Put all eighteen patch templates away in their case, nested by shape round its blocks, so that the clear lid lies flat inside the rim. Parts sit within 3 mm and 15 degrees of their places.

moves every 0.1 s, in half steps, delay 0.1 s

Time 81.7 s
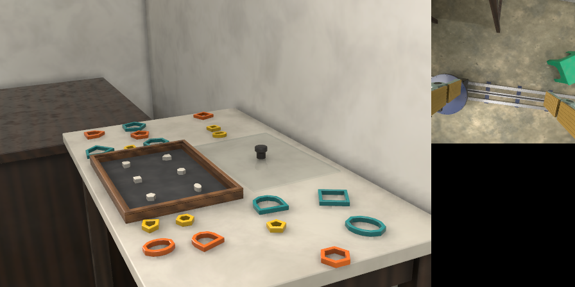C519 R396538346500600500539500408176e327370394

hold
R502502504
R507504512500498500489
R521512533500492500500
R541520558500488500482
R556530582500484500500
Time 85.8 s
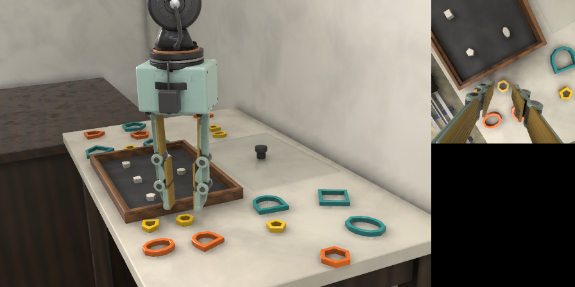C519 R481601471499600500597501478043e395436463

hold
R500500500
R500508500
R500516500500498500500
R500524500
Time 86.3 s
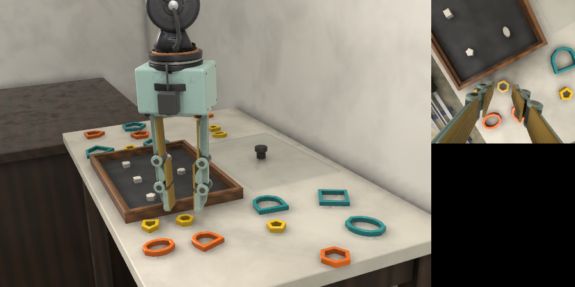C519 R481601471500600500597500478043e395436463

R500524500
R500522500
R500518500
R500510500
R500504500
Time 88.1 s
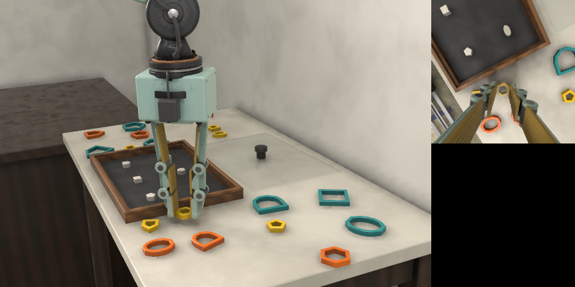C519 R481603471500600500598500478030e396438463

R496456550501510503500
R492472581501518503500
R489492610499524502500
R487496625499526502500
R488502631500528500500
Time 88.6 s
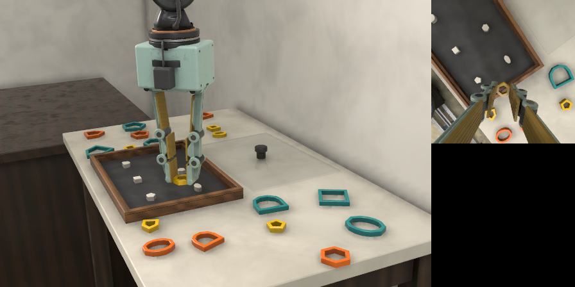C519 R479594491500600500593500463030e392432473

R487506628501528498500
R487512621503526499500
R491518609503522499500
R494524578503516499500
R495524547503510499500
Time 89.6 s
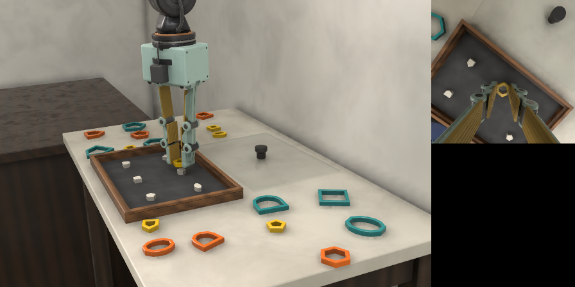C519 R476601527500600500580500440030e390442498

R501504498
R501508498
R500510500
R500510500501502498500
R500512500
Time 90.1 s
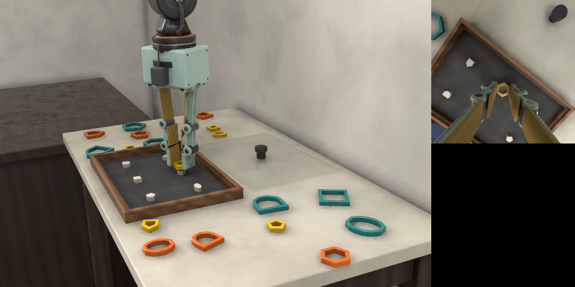C519 R476603527500600500580500440030e390443498

R500514500
R500512500
R500510500
R500506500
R500504500
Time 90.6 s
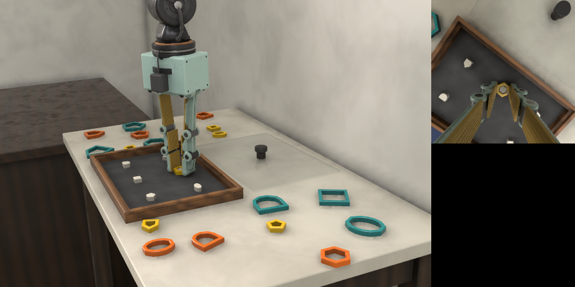C519 R476606527500600500579500439030e391445498

R500502500
hold
hold
R500500500500500500515
R500500500500500500507
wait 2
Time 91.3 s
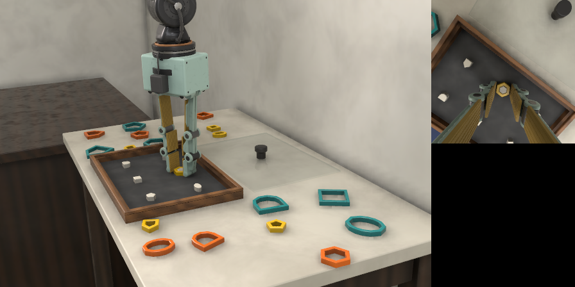C519 R476606527500600500579500439035e391445498

hold
R500500500
R500494500
R500480500
R499464497500498500500
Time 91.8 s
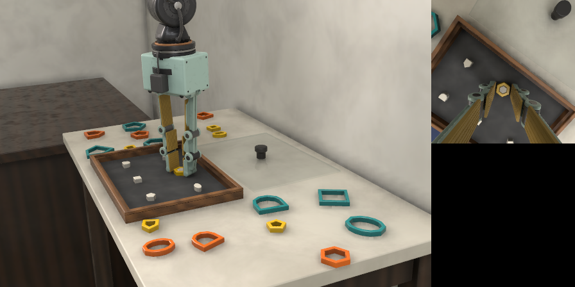C519 R476606527500600500579500439037e391445498

R498452489500496500500
R495456468499490502504
R490466438499482502500
R486484412501472503505
R483494395501466503500
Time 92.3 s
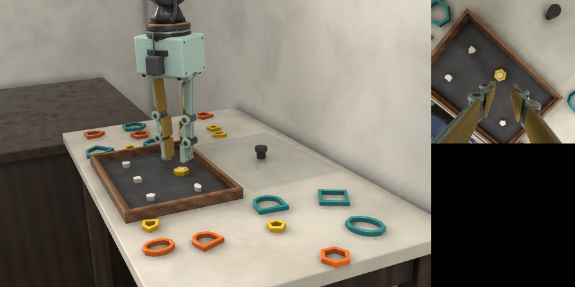C519 R475595520501600500584499446037e388435493

R481500387499464502500
R481502384499464502500
R479506383499464502500
R482512382499464502500
R483518391497466501500
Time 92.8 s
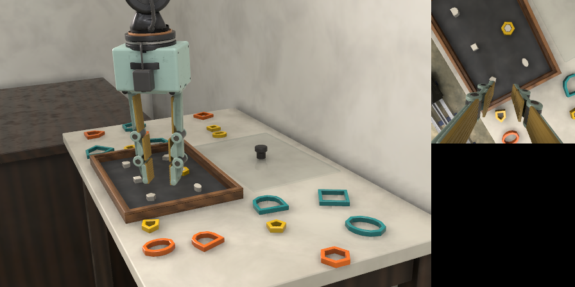C519 R469596487501600501598500480042e388426475

R485520404497470501500
R487520429496478502500
R493516460497488501500
R497510483497494501500
R499504494
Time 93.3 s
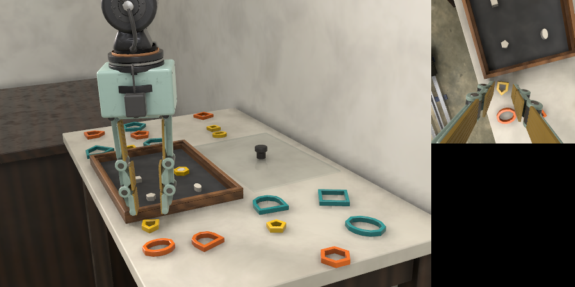C519 R466600467501600501600499502042e390425461

hold
hold
hold
R499508502
R499518502
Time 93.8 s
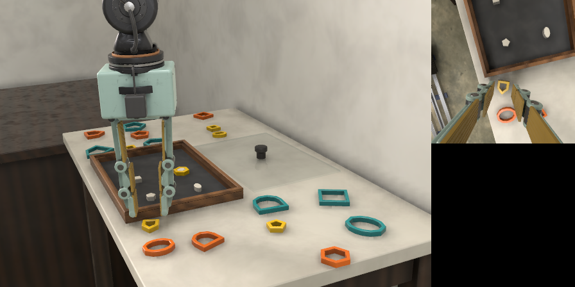C519 R466601467500600500600500502042e390425461

R502524501
R502524501
R500522500
R500518500
R500510500
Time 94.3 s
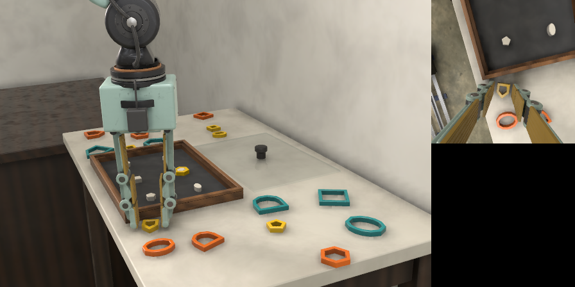C519 R466607467500600500600500502042e392430461

R500504500
hold
hold
R500500500500500500476
hold
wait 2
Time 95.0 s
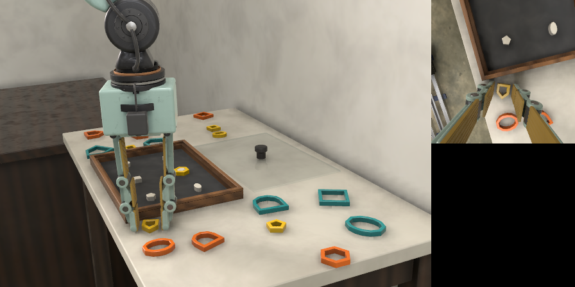C519 R465608467500600500600500502042e392431461

hold
hold
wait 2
R500484500
R500466500
R499450502500502500500
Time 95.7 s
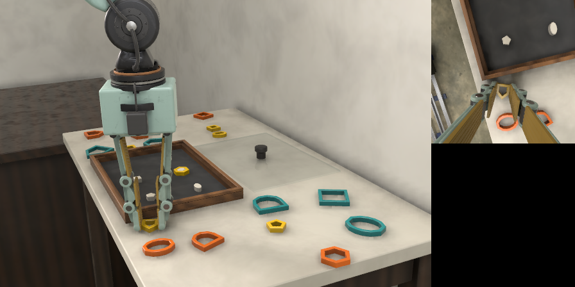C519 R466607467500600500600500502029e392430461

R500448507499504502500
R500456526501510503500
R499472552501520503500
R502490588499536502500
R501496618499548502500
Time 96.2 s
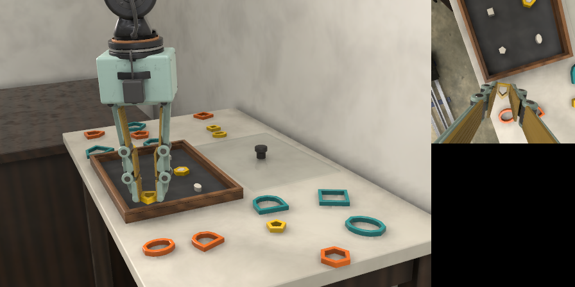C519 R466595473500600501600500493029e388422464

R500500634500552500500
R500502639501554498500
R501502640501556498500
R500502639503556499500
R501502637503556499500
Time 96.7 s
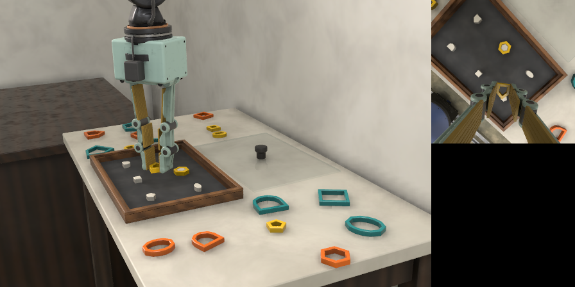C519 R466595508499600499584500446029e386427487

R499504636504556498500
R501512630504554498500
R501518615504548498500
R500524584504534498500
R502526552504520498500
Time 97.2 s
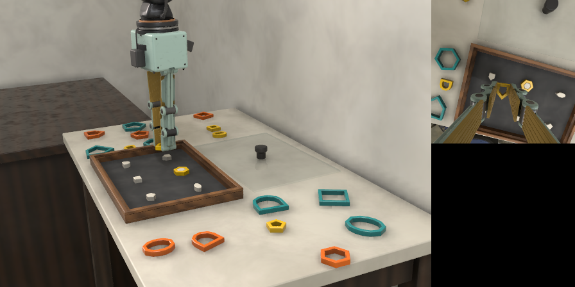C519 R466597543499600498547499412029e383437509

R501520520
R501514506
R499506497503500499500
hold
hold
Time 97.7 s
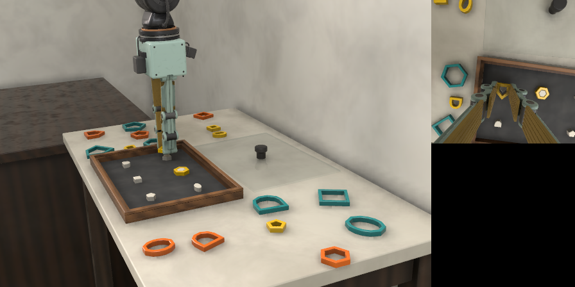C519 R467601550500600500539500408029e384442512

R500500500
hold
R500504500
R500506500
R500510500
R500510500
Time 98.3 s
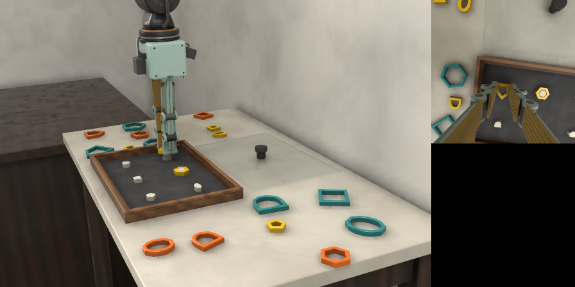C519 R467602550500600500539500408029e384442512

R500512500
R500512500
R500512500
R500510500
R500508500
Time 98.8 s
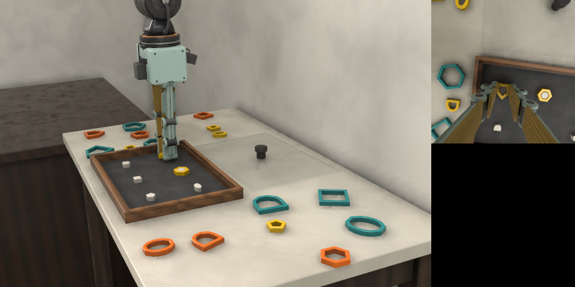C519 R467605550500600500539500408029e385444513

R500504500
R500502500
hold
hold
R500500500500500500515
R500500500500500500507
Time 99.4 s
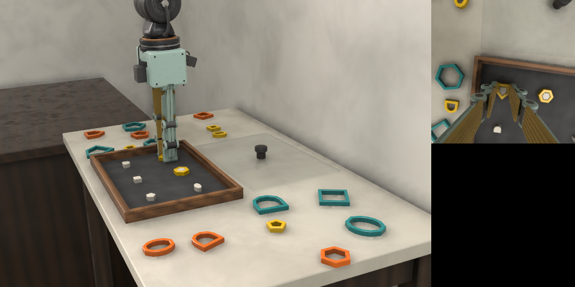C519 R467606550500600500539500408029e385445513

hold
hold
hold
hold
R500492500
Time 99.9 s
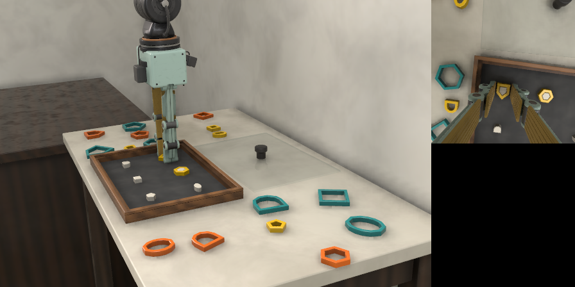C519 R467606550500600500539500408037e385445513

R500478500
R502462504
R508450510500502500500
R519454529499506497503
R538464559500510493500
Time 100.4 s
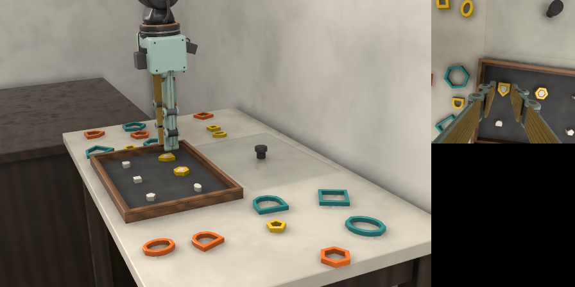C519 R468598552501600500538500407037e383440512

R555484584502514489500
R566498599502518487500
R573508608504518483500
R577518613505518482500
R572524605507518483500
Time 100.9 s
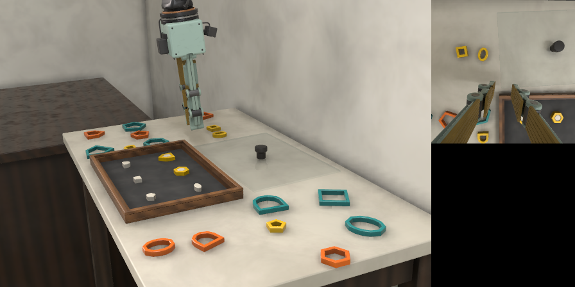C519 R484594576510600501524498403040e383454523

R564528592507516483500
R549524571505512484500
R532520543506506487500
R518514519
R508506506504502493500
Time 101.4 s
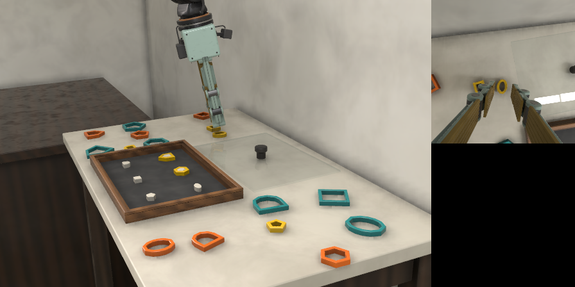C519 R497599594518598501513499401040e384484534

hold
hold
hold
hold
R500510500500498500500
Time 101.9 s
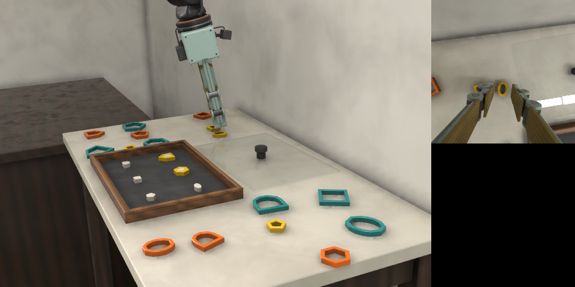C519 R497600595521598503512500401040e384482534

R500518500500496500500
R500526500500496500500
R500526500
R500522500500498500500
R500516500
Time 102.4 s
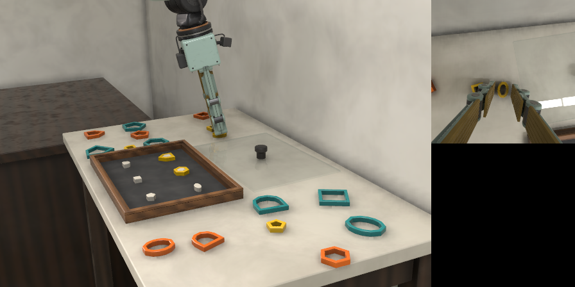C519 R497605595520598503514500401040e384485534

R500508500
R500506500
hold
R500500500500500500477
hold
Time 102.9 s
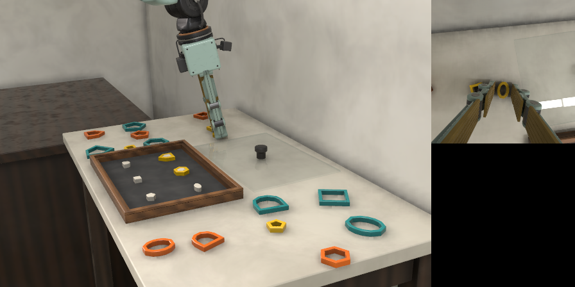C519 R497607595520598503515500401040e384487534

hold
hold
hold
hold
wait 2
R500484500
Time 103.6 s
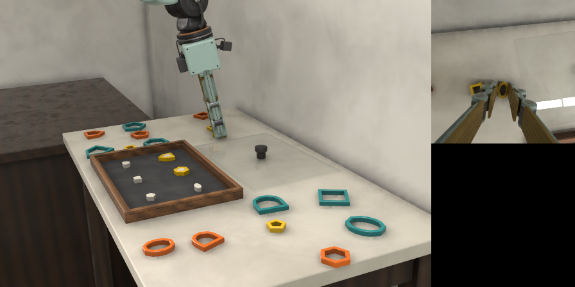C519 R497607595520598503515500401027e384488534

R501468498
R498448492500504500500
R498446477500510500500
R493454445499524502500
R489470411499536502500
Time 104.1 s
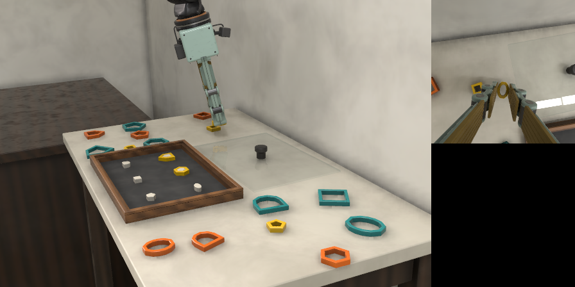C519 R497597591522598502509500400027e383476532

R486486383499548502500
R484492367499554504500
R483500362497558505500
R484500360497558505500
R484498360495558504500
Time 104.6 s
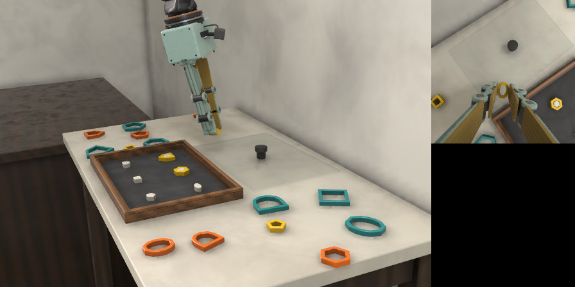C519 R493594562521598495467502405027e384452520

R484500360497560505500
R483504362497560505500
R485504363496558502500
R485510370496554502500
R488518384496550502500
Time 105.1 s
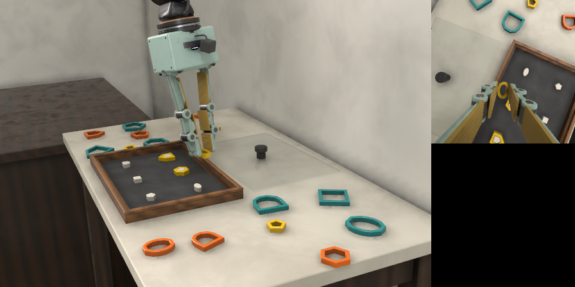C519 R487595521514598485420502440027e387441503

R491524415495536504500
R497526450496522502500
R500522478
R502514494497504501500
hold
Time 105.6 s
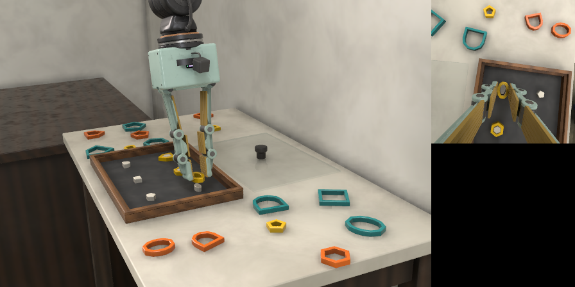C519 R486600504508598481408500461027e391442494

hold
R499502502
hold
hold
hold
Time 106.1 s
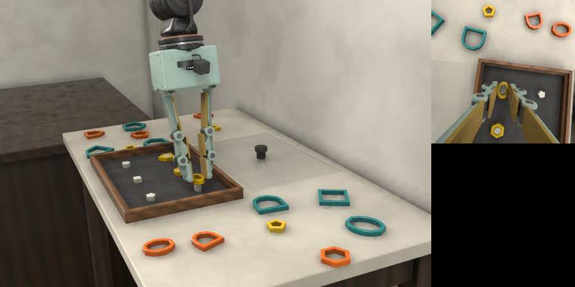C519 R486601505508598481408500462027e391443494

R500502500500498500500
R500506500
R499510502
R500512500
R500512500
R500512500
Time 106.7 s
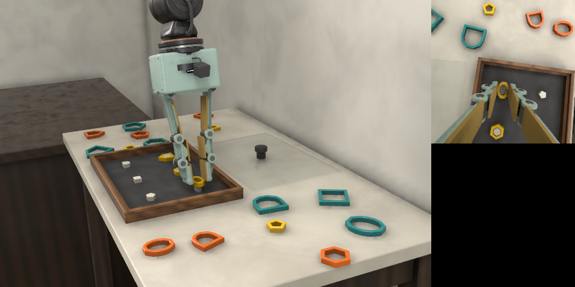C519 R486603505508598481408500461027e392445494

R500510500
R500508500
R500506500
R500506500
hold
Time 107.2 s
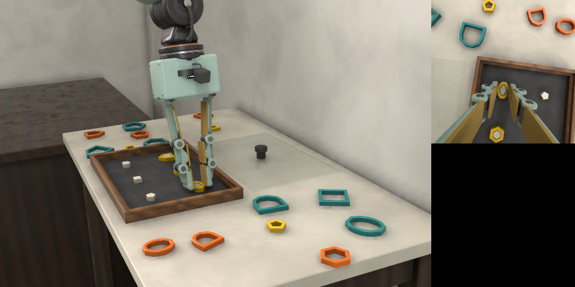C519 R486605505508598481408500461027e393446495

hold
R500500500500500500514
R500500500500500500507
hold
hold
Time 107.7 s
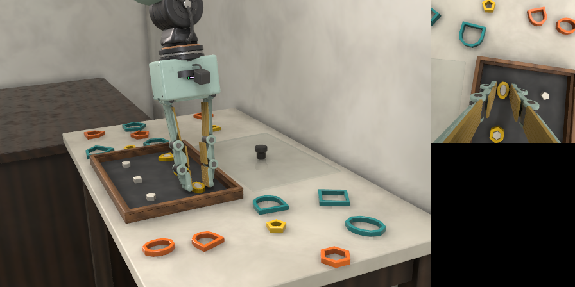C519 R486606505508598481408500461039e393447494

hold
hold
R500498500
R500488500
R500472500
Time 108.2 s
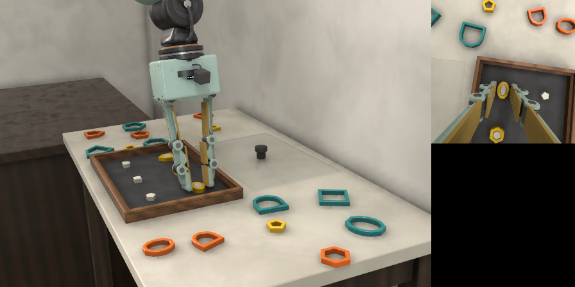C519 R486605505508598481408500461034e393446494

R506456494500500500504
R515450484502502501507
R536462459503506502500
R557478435503508502510
R576494414503510502500
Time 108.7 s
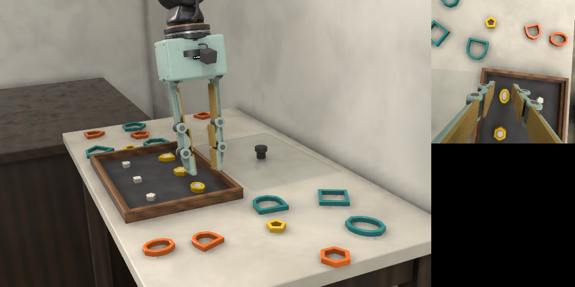C519 R491595499508598482407500463044e392442491

R587502401504512501500
R593512399504514501500
R591520399504514501500
R584526409504510498500
R571526422502508497500
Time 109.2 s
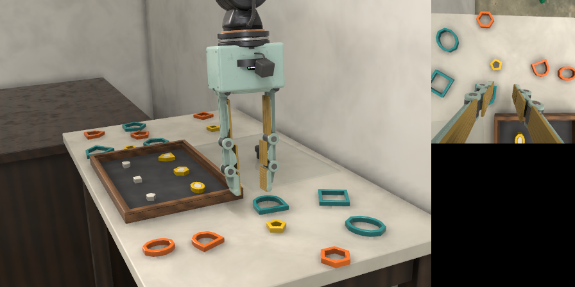C519 R511595476502599485404498473046e403464472

R547522447501506496500
R525520473501504496500
R511508491
R507504497
hold
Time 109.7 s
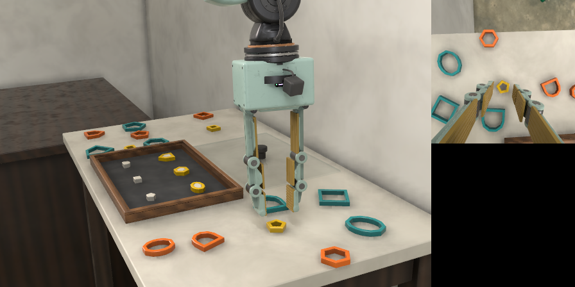C519 R522600463502599487402499478046e407484464

hold
R500508500
R500518500
R500526500
R502526501
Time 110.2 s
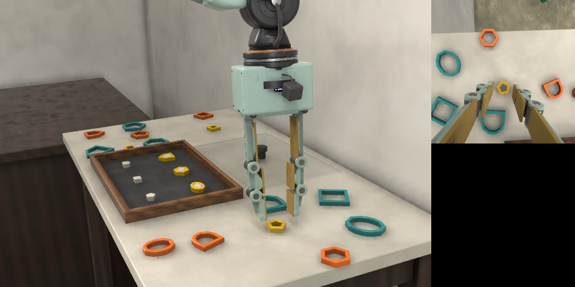C519 R522603463503599487402500478046e407484464

R502520501
R500516500
R500510500
R500506500
hold
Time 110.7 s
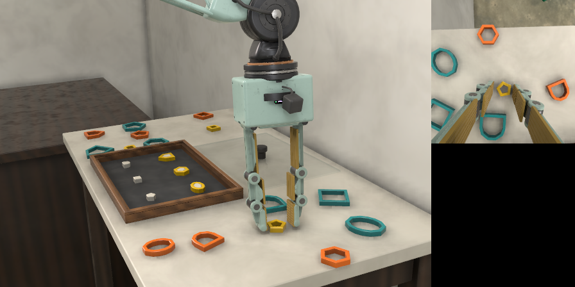C519 R522607463503599487402500478046e407488464

R500500500500500500476
R500500500
hold
hold
hold
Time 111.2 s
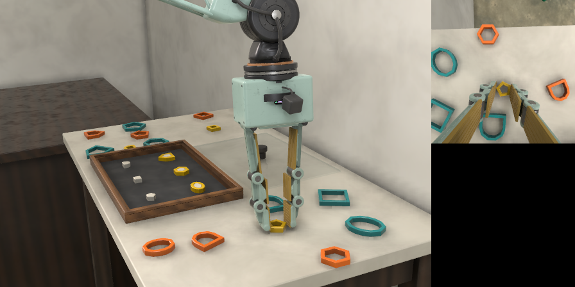C519 R522607463503599487402500478033e407488464

hold
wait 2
R500486500
R497468501
R492448504500498500500
R485442509
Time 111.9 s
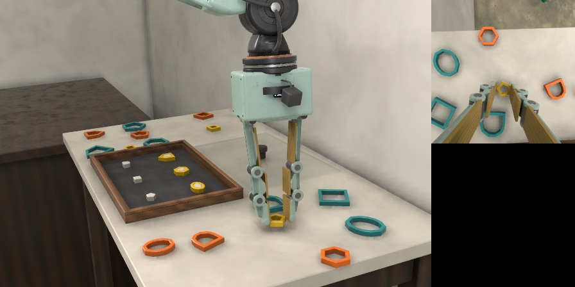C519 R522603463503599487402500478033e407485464

R463454519499498502500
R442472529499496502500
R426484540499494502500
R414490546501492503500
R404496551502492504500
